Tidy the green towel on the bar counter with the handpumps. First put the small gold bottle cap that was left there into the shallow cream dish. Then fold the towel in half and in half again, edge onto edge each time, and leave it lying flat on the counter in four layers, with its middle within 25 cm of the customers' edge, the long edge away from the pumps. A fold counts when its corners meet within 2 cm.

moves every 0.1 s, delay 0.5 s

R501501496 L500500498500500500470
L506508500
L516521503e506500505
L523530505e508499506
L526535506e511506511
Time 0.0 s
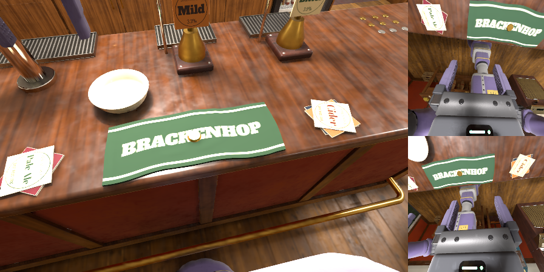C555 R517520338500600500598500521068e537498291 L456531307500600500598500522068e425509267

L528539507
L529540507
L529539507
L528539507
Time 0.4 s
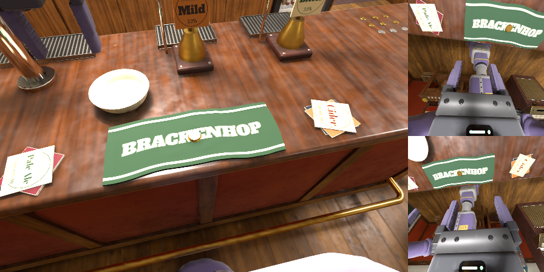C555 R517520338500600500598500521068e538498291 L462540309499600500598501522038e427509268

L528539507
L528539507
L528539507
L528539507
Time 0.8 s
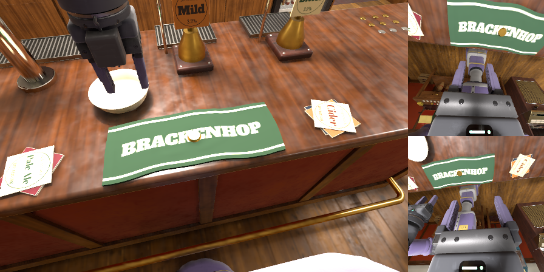C555 R517520338500600500598500521068e537498291 L474557313499600500598501521038e433516275

L525535506
L520528504501499499500
L513518502
hold
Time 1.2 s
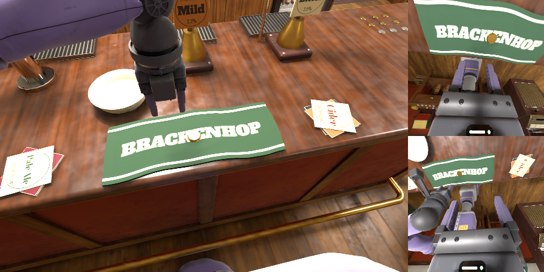C555 R517520338500600500598500521068e537498291 L487575317499600500598501521038e443525281

hold
hold
hold
hold
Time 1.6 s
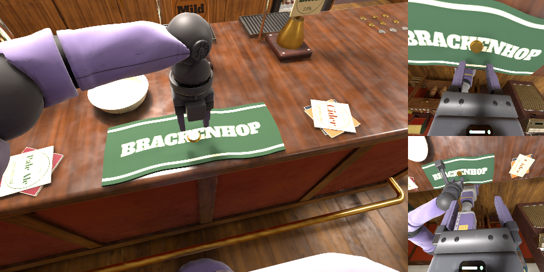C555 R517520337500600500598500521068e537498291 L496588319500600500597500522038e452533283

L499499497
hold
L498499497
hold
L499499498
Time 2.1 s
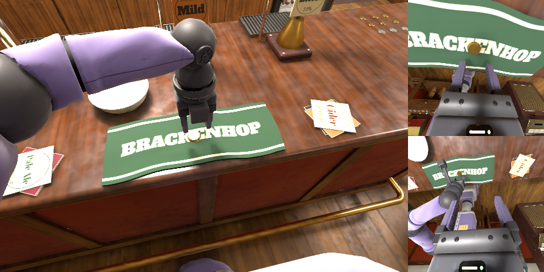C555 R517520337500600500598500521068e537498291 L496588319500600500597500522038e453533283

L499502499
L496513504499501500500
L493523508
L494524506
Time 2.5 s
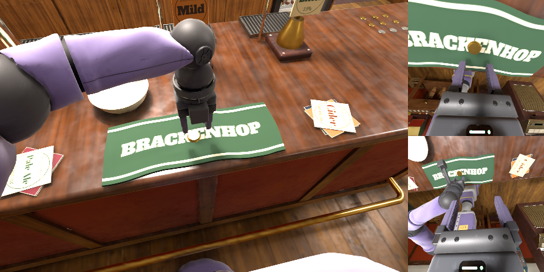C555 R517520337500600500598500521068e537498291 L496588319500600500597500522038e452533283

L497519502
L498509499
L498502498
hold
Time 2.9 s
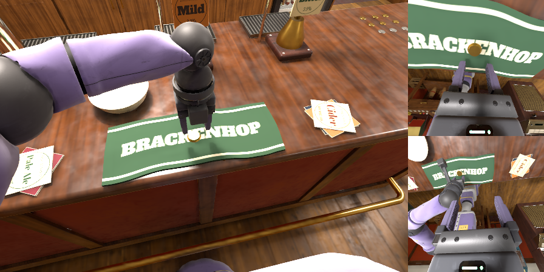C555 R517520338500600500598500521068e537498291 L495592321500600499598500522038e454536283

L499499498
hold
L499502498
L499504498
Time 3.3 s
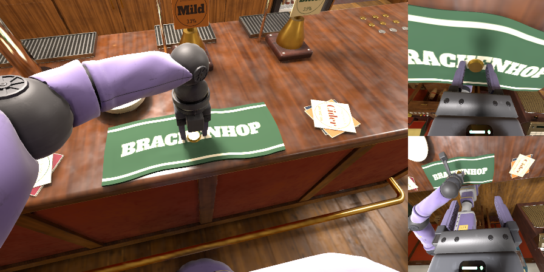C555 R517520337500600500598500521068e537498291 L494599322500600499598500521038e455539283

L499504498
L499505497
L499499498
hold
hold
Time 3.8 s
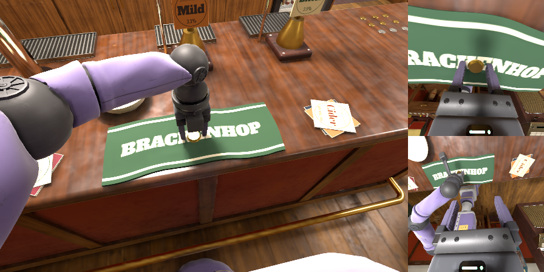C555 R517520337500600500598500521068e537498291 L494600322500600499598500521038e455540283

hold
hold
hold
hold
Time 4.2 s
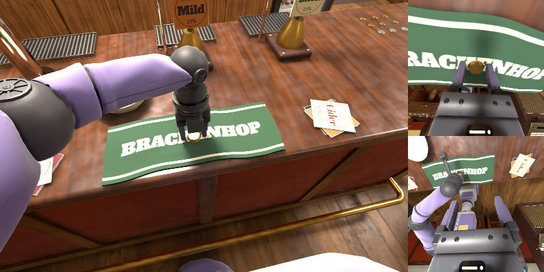C555 R517520338500600500598500521068e537498291 L493599323500600499598500521038e455540283

L499500497
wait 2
L499500497500500500490
hold
L499500498
L499500498
hold
L499500498500500500496
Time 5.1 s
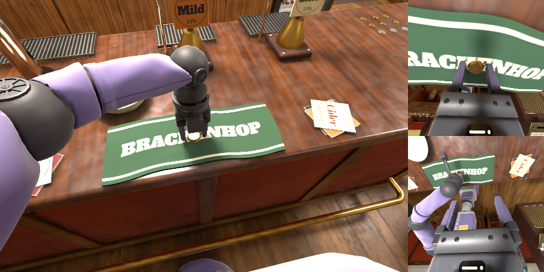C555 R517520338500600500598500521068e537498291 L494600322500600500598500521038e455540283

hold
hold
L497485499
L493469501
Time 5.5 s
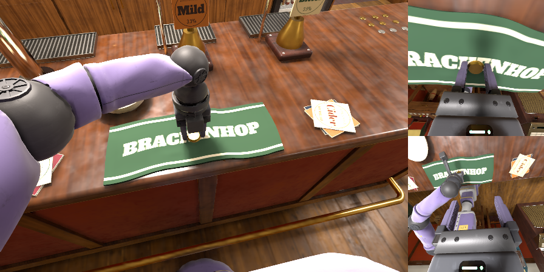C555 R517520338500600500598500521068e537498291 L494600323500600499598500521030e455540283

L485463505
L478464509501500500500
L471473514505500500500
L465485518509500501500
L461495521511499501500
L458501522511499501500
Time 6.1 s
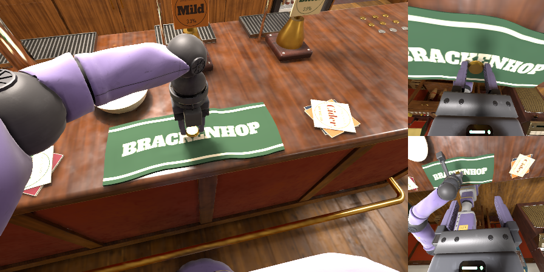C555 R517520338500600500598500521068e537498291 L492591324500600500598500521030e452535283

L457503522510500502500e486501495
L458503522510500502500
L458502522510500501500
L459503521510500501500
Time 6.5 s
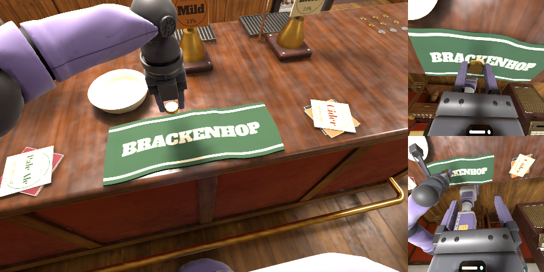C555 R517520337500600500598500521068e537498291 L478582331500600508598499521030e443531281

L465502517509499501500
L474502512507499501500
L486501506504500501500
hold
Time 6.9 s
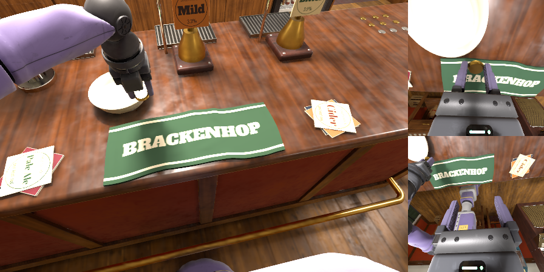C555 R517520337500600500598500521068e538498291 L458583343498597525598497521030e437532279

hold
hold
hold
L500499497
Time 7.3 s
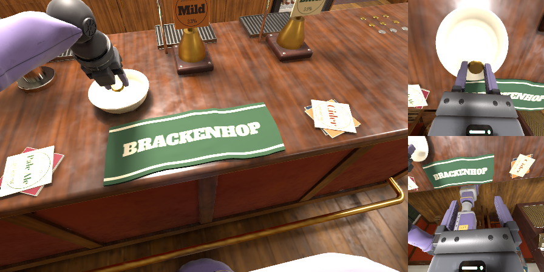C555 R517520337500600500598500521068e538498291 L446584350497594533598496522030e435534278

L500506497
L501519496
L502525496
L502523496
L501518496
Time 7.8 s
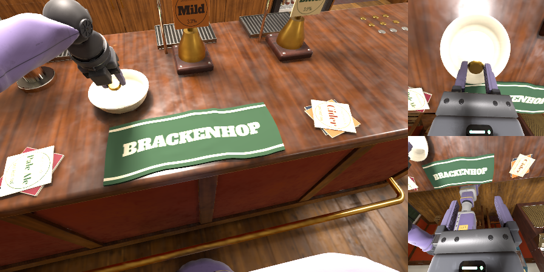C555 R517520337500600500598500521068e538498291 L446584350496594534598496521030e435534278

L500511497
L501505497
hold
hold
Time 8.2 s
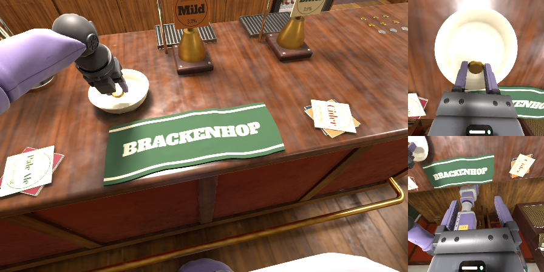C555 R517520337500600500598500521068e538498291 L446593350496594534598496521030e437539278

hold
hold
L501499495
hold
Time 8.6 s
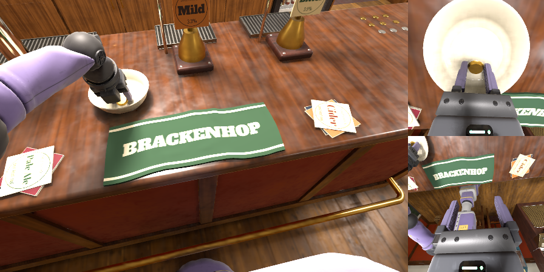C555 R517520337500600500598500521068e538498291 L446598350496594534598496521030e438541279

L501498495
hold
hold
L500499497500500500515
L500499497500500500505
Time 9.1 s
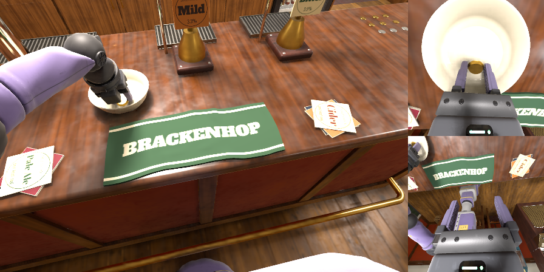C555 R517520337500600500598500521068e538498291 L446598350496594534598496521030e437541278

hold
hold
hold
hold
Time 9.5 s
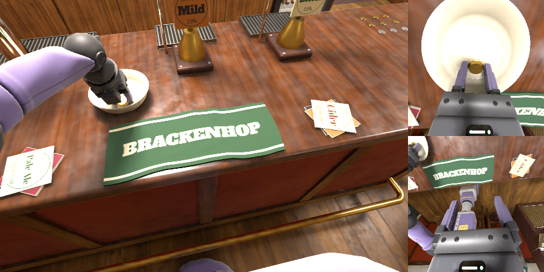C555 R517520337500600500598500521068e538498291 L446598349496594534598496521042e437541278

R505514494500500500468 L501483496
R509528493 L501466494e493481499
R512533492 L499457491e489475497
R512534491 L495455487
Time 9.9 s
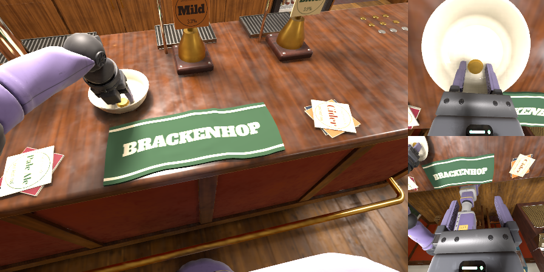C555 R517520337500600500598500521068e538498291 L446598349496594534598496521035e437541278

R510534491 L486463478497500500500
R509534492 L476474468494500499500
R509534493 L470485463493500499500
R510534493e515514500 L468493460493500499500
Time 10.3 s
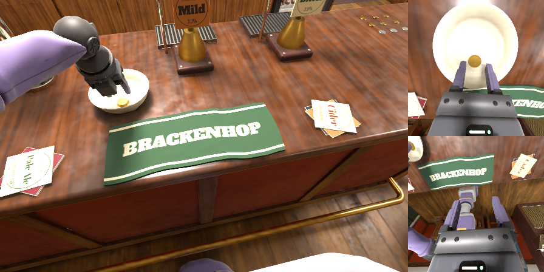C555 R520530336500600500598500521045e550501291 L446586348496594534598496521035e432534277

R511533493500499500500e513512499 L468496460492500499500
R511533493 L468496460492500499500
R511533494 L468495460493500500500
R510534494 L468495460492500500500
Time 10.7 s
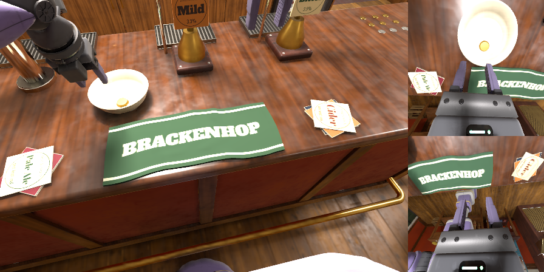C555 R525547333500600500598500521036e562507291 L436574334497596527598497522035e421528269

R510534493 L468496460492500499500
R511533494 L468496460493500499500e488498474
R511533494 L468495461493500500500e490498474
R511533494 L470495462492500500500e493499479
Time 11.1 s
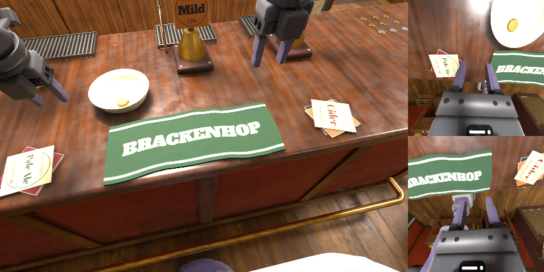C555 R529561331500600500598500522036e569513290 L423572319498598518598498522035e410527256

R510530494 L474496467493500500500
R509525495 L480497474495500500500
R506514497 L489498485497500500500
R502504498
